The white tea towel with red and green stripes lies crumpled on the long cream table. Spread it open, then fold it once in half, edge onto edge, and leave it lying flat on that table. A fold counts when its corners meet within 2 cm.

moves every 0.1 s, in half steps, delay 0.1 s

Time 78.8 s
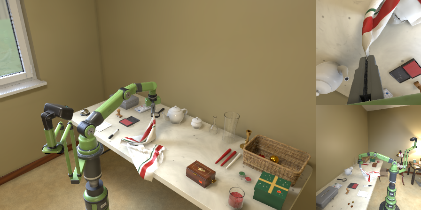C527 R490748688503600508404505473002

R500520533506538500500
R500520533507540498500
R500520533507540498500
R500520533506540500500
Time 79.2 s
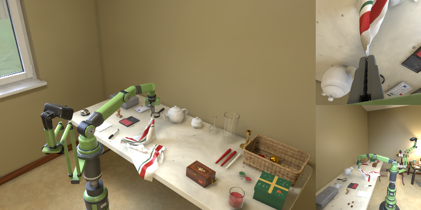C527 R490752695507599511400506503002

R502520532506540500500
R501518527506538500500
R501512519504524499500
hold
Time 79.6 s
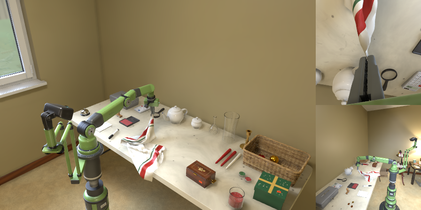C527 R490756701510599513404506527002

hold
hold
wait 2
R494534531508494494500
R485568564518488488500
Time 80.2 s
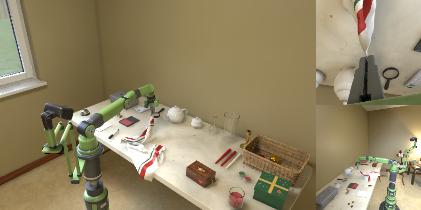C527 R490756701510599513404507527002

R476592583523484483500
R479584581523484481500
R481576574521486483500
R486562560520488487500
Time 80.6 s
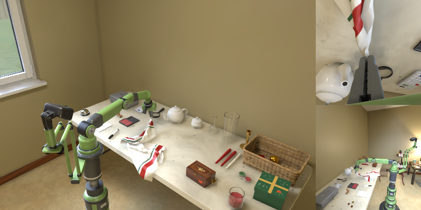C527 R486773716519594528403514519002

R487552548520490489500
R489548541518492488500
R488544538518494488500
R488544538518494488500
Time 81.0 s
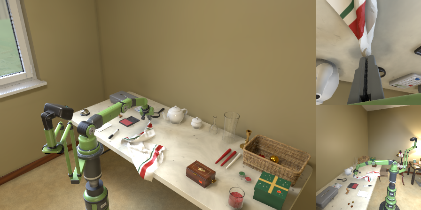C527 R483783725524588540403520514002

R488544536518492488500
R489542534517492490500
R494528523512496493500
hold
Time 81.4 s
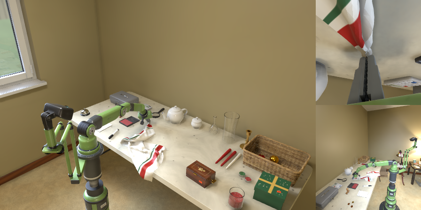C527 R481791732528581551404525512002

R500506500500500500500
hold
hold
hold
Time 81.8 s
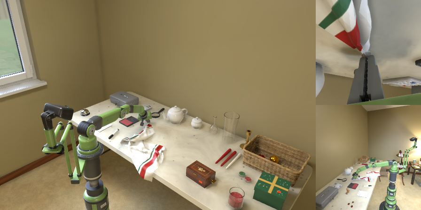C527 R481792733529580552404526513002

R501502498500500500518
R501496498
R500472494
R495444488498500501500
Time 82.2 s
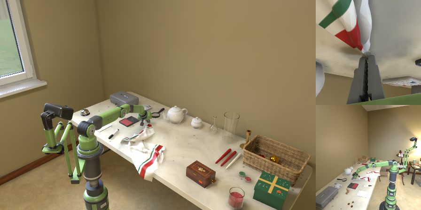C527 R481790733529580553404526513012

R491426479495502503540
R482422464485504509540
R475428452478506515540
R472442447470508519530
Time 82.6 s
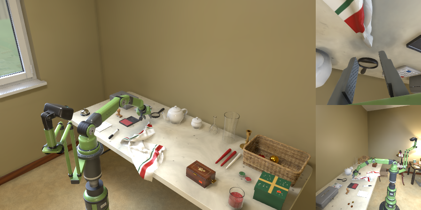C527 R478775726526585545403522513055

R471460445468508521500
R470470447468508521500
R472472447468508521500
R470476442467508522500
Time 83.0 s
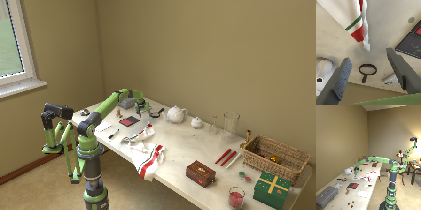C527 R472768716515596525402512515071

R465480435467508522500
R455484420470510521500
R448492408473508516500
R442502404481506510500
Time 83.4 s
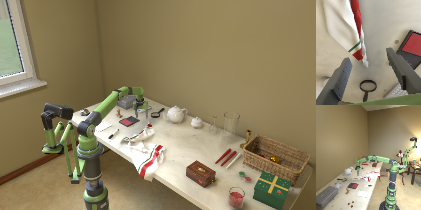C527 R464765701503600505402502519071

R439512408490504506500
R437516409495506505500
R441518416
R462512447
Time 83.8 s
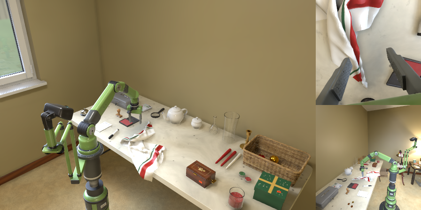C527 R452767684501600501402500522071

hold
hold
hold
R496542482498510499468
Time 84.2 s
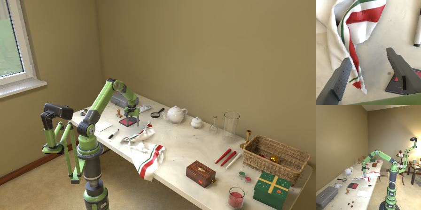C527 R451768681500600500402500522071

R492582467500520500500
R491598464500520500500
R493584478500512500500
R497570487500506500500
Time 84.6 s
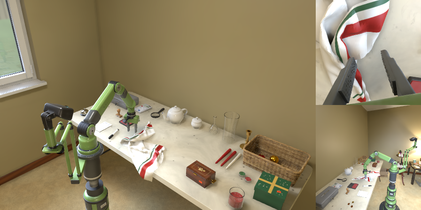C527 R449784675500600500406500533039

R500558494
R501544498
R500532500500500500492
R499520502
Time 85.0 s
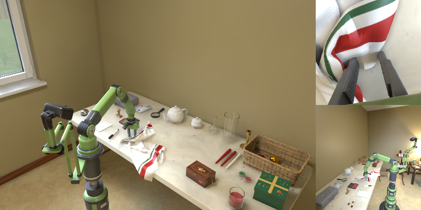C527 R449794675500600500406500534038

R500516500500500500490
R496514499499500502490
R497514497499500502490
R496514499499500502492
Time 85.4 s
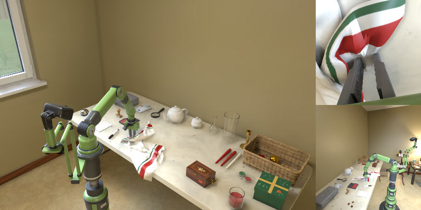C527 R450795675501600500406501534017

R497514497499500502491
hold
R495514497499500502495
R495514497499500502495
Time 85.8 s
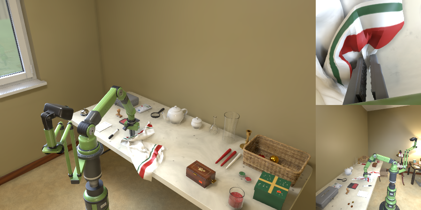C527 R449795675501600500406501534004

hold
hold
hold
R497512497499500502490
hold
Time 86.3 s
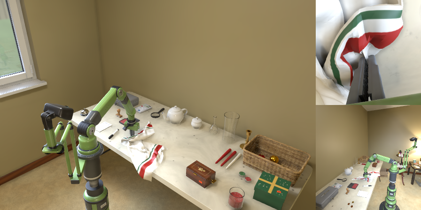C527 R449795675501600500406501534004

hold
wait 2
R497486495500494500500
R498460491500490500500
R502438492500488500500
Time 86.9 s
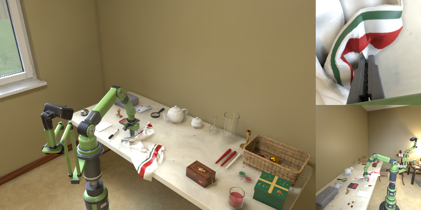C527 R449793674501600500405501532003

R503430490500488500500
R505412489499480502500
R508394486499470502500
R514386487498462499500
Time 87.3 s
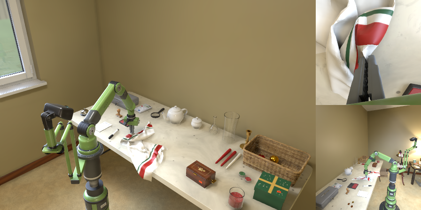C527 R450778672500600501402500521003

R516392488498458499500
R519398490498456499500
R519402490499458502500
R519402492500458500500
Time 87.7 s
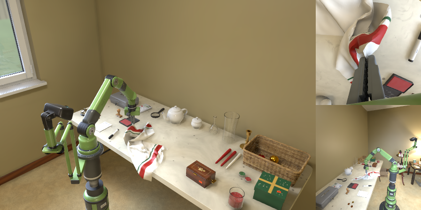C527 R453757670501600500400501493003

R514402493500458500500
R512404495498458499500
R507404496498458499500
R504404499498456499500
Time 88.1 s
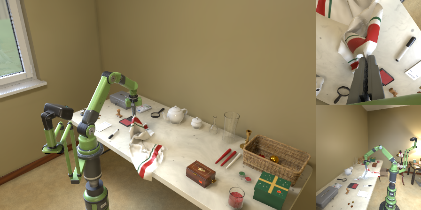C527 R456737669501600500406501465003

R502402501500456500500
R500404500499458502500
R498410499499460502500
R498442499500474500500
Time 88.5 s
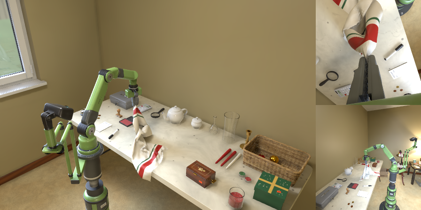C527 R456718669500600500420500440003

R500476500500488500500
hold
hold
hold
